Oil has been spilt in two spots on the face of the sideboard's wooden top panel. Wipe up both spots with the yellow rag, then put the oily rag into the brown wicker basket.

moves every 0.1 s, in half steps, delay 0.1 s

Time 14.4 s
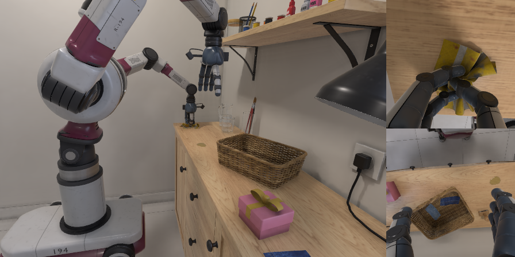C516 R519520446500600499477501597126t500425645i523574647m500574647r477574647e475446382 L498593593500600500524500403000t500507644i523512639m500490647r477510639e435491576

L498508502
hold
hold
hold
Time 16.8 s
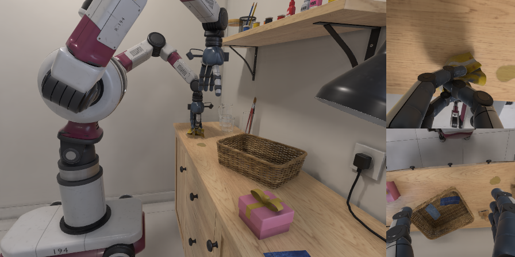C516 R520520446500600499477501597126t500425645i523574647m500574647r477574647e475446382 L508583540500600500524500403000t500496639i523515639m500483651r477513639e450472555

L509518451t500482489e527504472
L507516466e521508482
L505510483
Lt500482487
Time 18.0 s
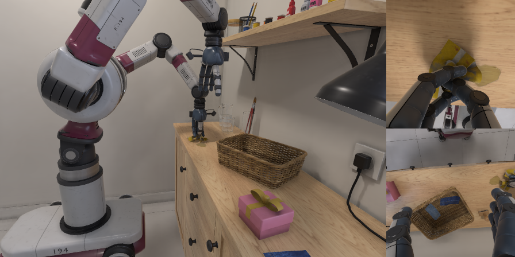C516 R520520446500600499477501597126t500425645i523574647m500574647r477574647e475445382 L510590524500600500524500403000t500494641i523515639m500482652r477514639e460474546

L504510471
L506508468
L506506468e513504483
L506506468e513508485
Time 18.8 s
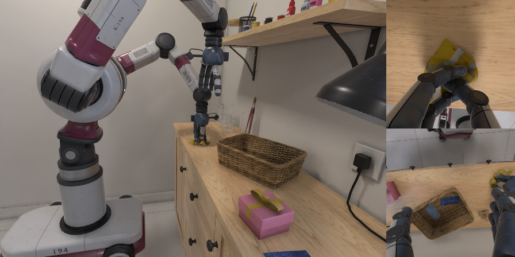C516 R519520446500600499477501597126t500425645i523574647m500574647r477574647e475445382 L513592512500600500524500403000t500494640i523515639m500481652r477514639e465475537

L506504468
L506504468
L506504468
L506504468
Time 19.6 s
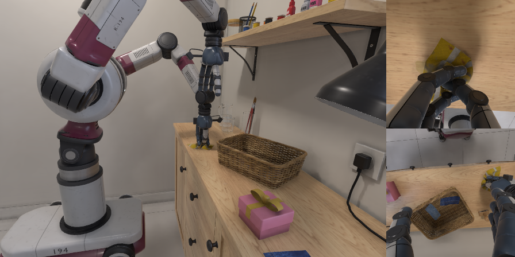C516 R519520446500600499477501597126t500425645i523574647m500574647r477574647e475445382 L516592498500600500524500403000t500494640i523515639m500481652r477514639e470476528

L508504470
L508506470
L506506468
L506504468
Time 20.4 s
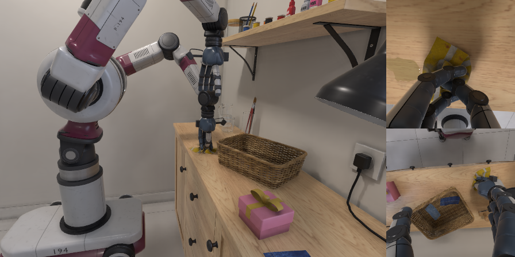C516 R519520446500600499477501597126t500425645i523574647m500574647r477574647e475445382 L519592486500600500524501403000t500493640i523515639m500481652r477515639e473478519

hold
L507504515
L512506530
L510506541e496510533
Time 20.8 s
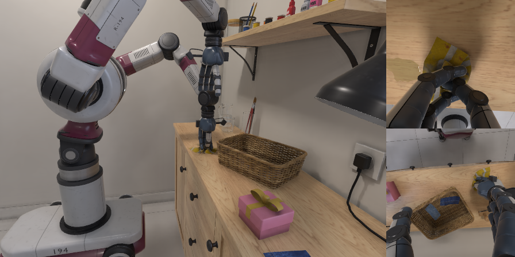C516 R519520446500600499477501597126t500425645i523574647m500574647r477574647e475445382 L519592487500600500524500403000t500494640i523515639m500481652r477515639e473478520

L503506544e493506536
L497506545e492502530
L493506546e490500531
L489506545e488498531
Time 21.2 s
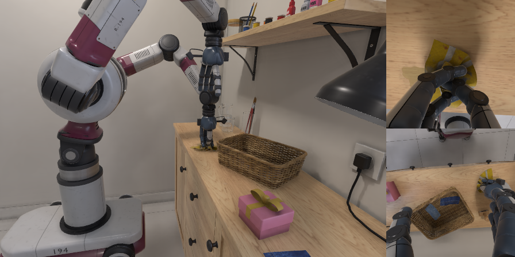C516 R519520446500600499477501597126t500425645i523574647m500574647r477574647e475445382 L520592496500600500524500403000t500493640i523515639m500481652r477515639e471478527

L489508545e489500529
L491508545e489502529
L491506545e488502531
L488506543
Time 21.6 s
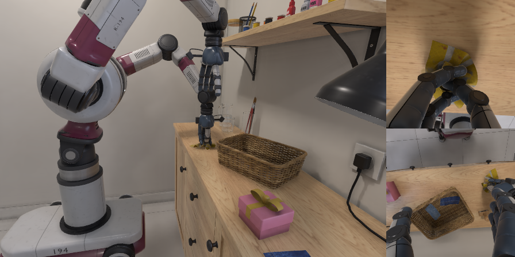C516 R519520446500600499477501597126t500425645i523574647m500574647r477574647e475445382 L518592505500600500524500403000t500494640i523515639m500482652r477515639e469478533

L486506544
L479506539
L474506532
L468506513
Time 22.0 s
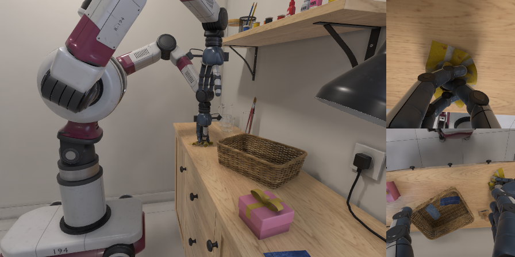C516 R519520446500600499477501597126t500425645i523574647m500574647r477574647e475445382 L515592512500600500524500403000t500494640i523515639m500482652r477515639e465476538

L466506494
L477506476e502494489
L491506467e511502482
L502506461e514504477
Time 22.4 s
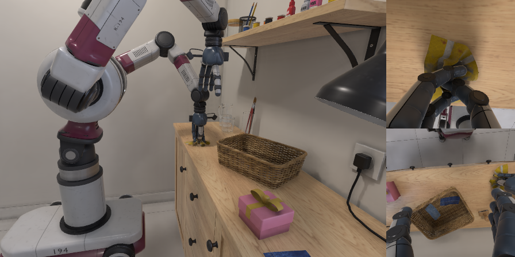C516 R519520446500600499477501597126t500425645i523574647m500574647r477574647e475445382 L510592510500600500524500403000t500493640i523515639m500481652r477515639e465474535

L508506456e515506475
L508506458e517508472
L508506460e515506473
L508506460e514508477
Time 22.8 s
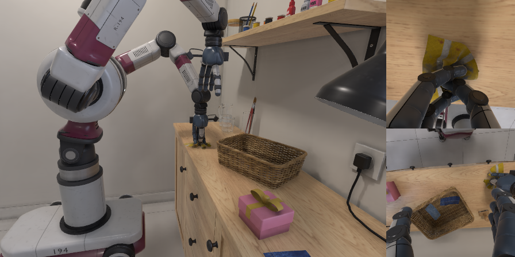C516 R519520446500600499477501597126t500425645i523574647m500574647r477574647e475445382 L511592503500600501524501403000t500494640i523515639m500481652r477515639e467474531

L508504460e512508479
L508504460e514510477
L511506463e512510479
L519506472
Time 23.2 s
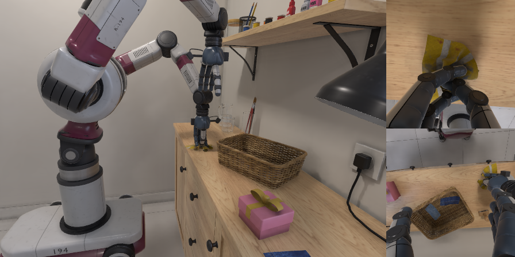C516 R519520446500600499477501597126t500425645i523574647m500574647r477574647e475446382 L513592495500600501524501403000t500493640i523515639m500481652r477515639e470475525

L524506485
L518506509
L508506529
L498506541
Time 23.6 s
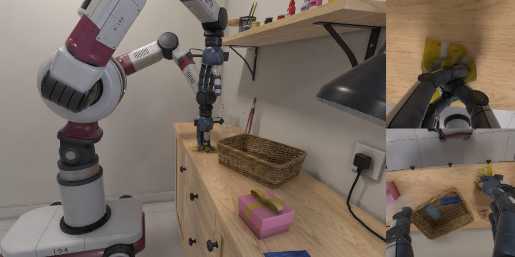C516 R519520446500600499477501597126t500425645i523574647m500574647r477574647e475446382 L517592492500600500524500403000t500493640i523515639m500481652r477515639e472477523

L492506544
L491506545
L491506545e488502533
L490506543e490504531
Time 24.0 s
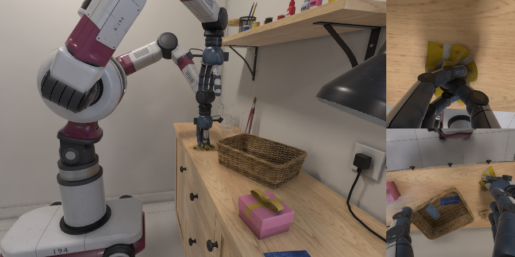C516 R519520446500600499477501597126t500425645i523574647m500574647r477574647e475445382 L516592500500600500524500403000t500494640i523515639m500482652r477515639e470476529

L488506543e488502531
L488506543e489504529
L491506545e486502531
L491508545
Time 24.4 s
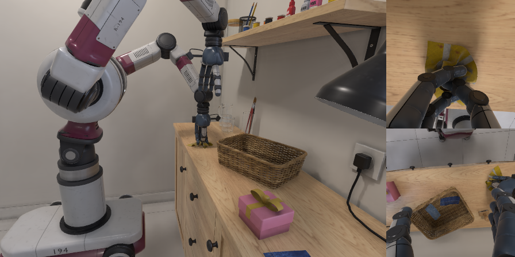C516 R519520446500600499477501597126t500425645i523574647m500574647r477574647e475446382 L514592508500600500524500403000t500493640i523515639m500481652r477515639e467476535

L490510543
L488510543
L487510545
L487510545
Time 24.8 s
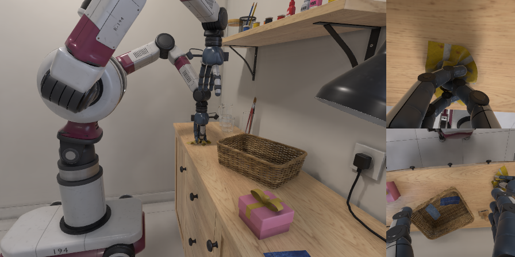C516 R519520446500600499477501597126t500425645i523574647m500574647r477574647e475446382 L512592517500600500524500403000t500494640i523515639m500482652r477515639e463476542

L488510543
L492510530
hold
hold
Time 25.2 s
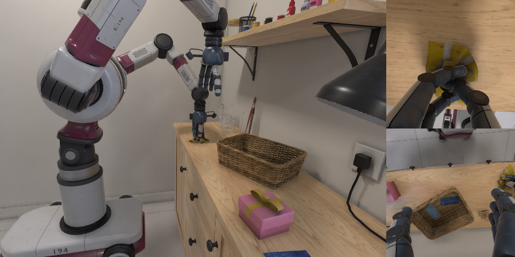C516 R519520446500600499477501597126t500425645i523574647m500574647r477574647e475446382 L511592523500600500524500403000t500494640i523515639m500482652r477515639e461475544

hold
L509510494e510514498
L520510480e516518491
L526510468
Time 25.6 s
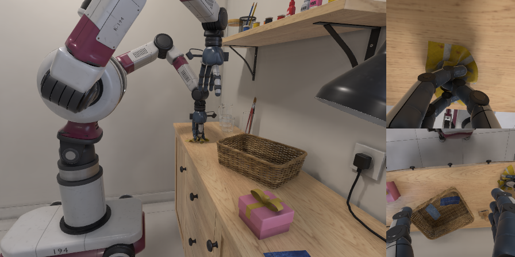C516 R519520446500600499477501597126t500425645i523574647m500574647r477574647e475446382 L511592523500600500524500403000t500493639i523515639m500481652r477515639e462476544

L523508463
L518508458
L514508458
L512508459
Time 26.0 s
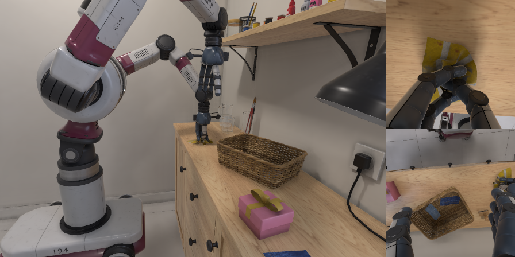C516 R519520446500600499477501597126t500425645i523574647m500574647r477574647e475445382 L516592516500600501524501403000t500494640i523515639m500481652r477515639e466477539

L512508457
L510508457e514508479
L506508458e513508481
L506508456e514510479
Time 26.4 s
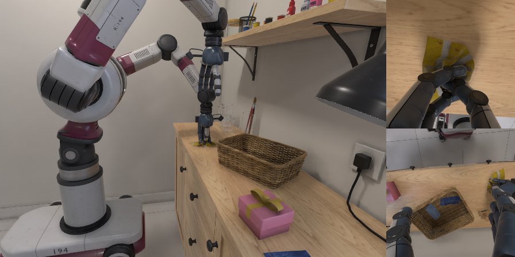C516 R519520446500600499477501597126t500425645i523574647m500574647r477574647e475445382 L518592507500600501524501403000t500493640i523515639m500481652r477515639e469478533

L506508456
L506508456
L506508456
L498508458
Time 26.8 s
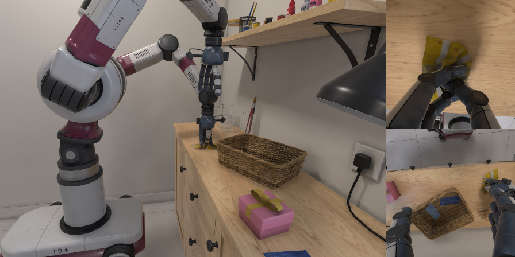C516 R519520446500600499477501597126t500425645i523574647m500574647r477574647e475445382 L519592499500600501524501403000t500492639i523515639m500480652r477515639e471478528

L489508464
L477508476
L465508491
L465506511e489490518
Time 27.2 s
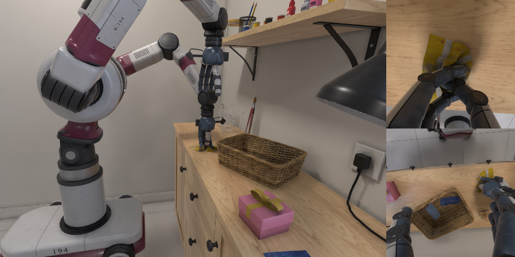C516 R519520446500600499477501597126t500425645i523574647m500574647r477574647e475445382 L518592492500600501524501403000t500493640i523515639m500481652r477515639e472477522

L471506528
L479506539
L484506544
L489506545
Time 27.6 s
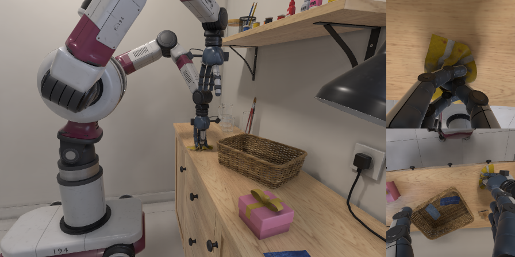C516 R519520446500600499477501597126t500425645i523574647m500574647r477574647e475445382 L512592496500600500524500403000t500493640i523515639m500481652r477515639e469474526

L489508545
L489508545
L491508545e487504535
L493508546
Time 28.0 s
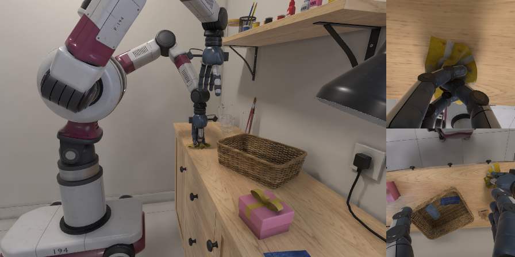C516 R519520446500600499477501597126t500425645i523574647m500574647r477574647e475445382 L510592504500600500524500403000t500493639i523515639m500481652r477515639e467473532

L497508545
L508508531
L520508510
L522506489
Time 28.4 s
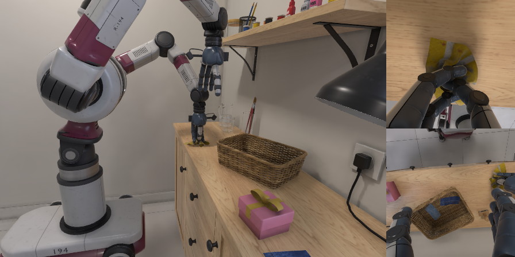C516 R519520446500600499477501597126t500425645i523574647m500574647r477574647e475445382 L510592512500600500524500403000t500494640i523515639m500482652r477515639e465475537

L519506472
L515506460
L510506457e514508479
L510506457
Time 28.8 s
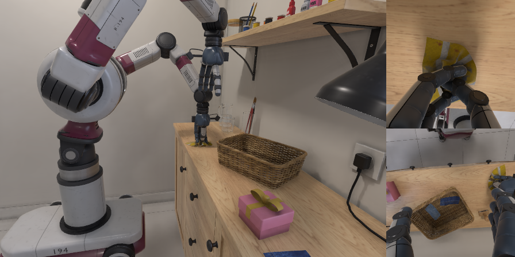C516 R519520446500600499477501597126t500425645i523574647m500574647r477574647e475445382 L514592507500600500524501403000t500493640i523515639m500481652r477515639e467475533

L510506459
L508506460
L508506460
L508506460
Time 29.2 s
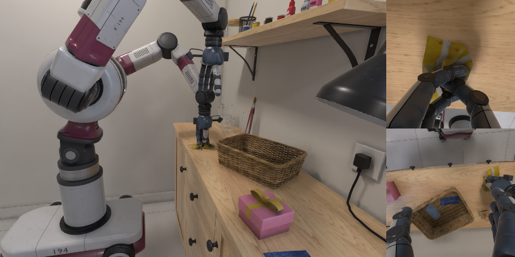C516 R519520446500600499477501597126t500425645i523574647m500574647r477574647e475445382 L516592499500600501524501403000t500493639i523515639m500481652r477515639e470476528

L510506457
L508506456e512512479
L508506456
L510506457
